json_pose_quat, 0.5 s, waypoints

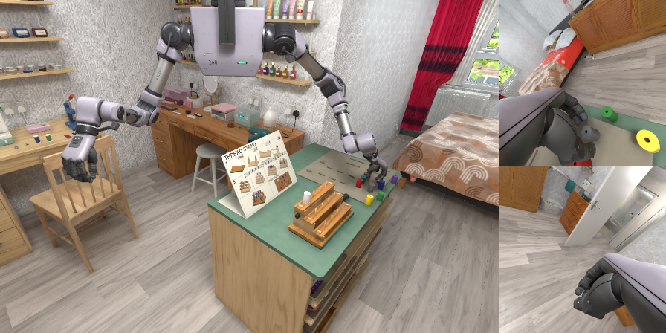R 530 -409 1058, 0 0 -100, 99 -14 0, 3, tips 15 37 125, 21 56 125, 5 55 125, -12 57 122, -30 57 109. L 123 708 841, -6 -8 -99, 21 -97 7, 39, tips 14 -20 124, 23 -74 126, 5 -74 125, -11 -40 66, -27 -37 59. Base. Camera 1219 130 1510, -87 -3 -49, -4 100 2
{"right": {"position": [0.530, -0.409, 1.058], "rotation": [0.002, -0.754, -0.657, 0.000], "gripper": 0.003, "thumb": [0.015, 0.037, 0.125], "index": [0.021, 0.056, 0.125], "middle": [0.005, 0.055, 0.125], "ring": [-0.012, 0.057, 0.122], "little": [-0.030, 0.057, 0.109]}, "left": {"position": [0.123, 0.708, 0.841], "rotation": [0.037, 0.993, 0.105, -0.037], "gripper": 0.039, "thumb": [0.014, -0.020, 0.124], "index": [0.023, -0.074, 0.126], "middle": [0.005, -0.074, 0.125], "ring": [-0.011, -0.040, 0.066], "little": [-0.027, -0.037, 0.059]}, "base": [0.000, 0.000, 0.000]}

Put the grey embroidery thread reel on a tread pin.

{"right": {"position": [0.529, -0.410, 1.058], "gripper": 0.004, "thumb": [0.015, 0.038, 0.124], "index": [0.021, 0.057, 0.126], "middle": [0.005, 0.056, 0.125], "little": [-0.030, 0.058, 0.109]}, "left": {"position": [0.099, 0.727, 0.832], "rotation": [0.004, 0.960, 0.281, -0.003], "gripper": 0.038, "thumb": [0.015, -0.020, 0.124], "middle": [0.005, -0.073, 0.125], "ring": [-0.011, -0.040, 0.065]}}
